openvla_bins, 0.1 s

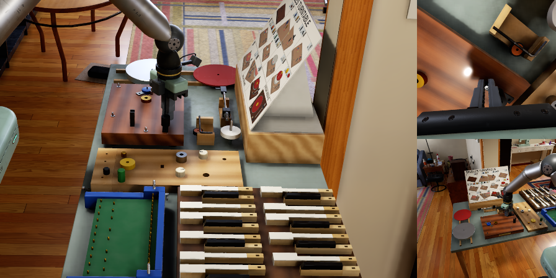R -112 -67 1755, -5 86 51, 65 42 -63, 7. Base. Camera 1673, 5 -86 -51

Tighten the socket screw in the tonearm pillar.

127 127 129 130 91 106 50 128 128 128
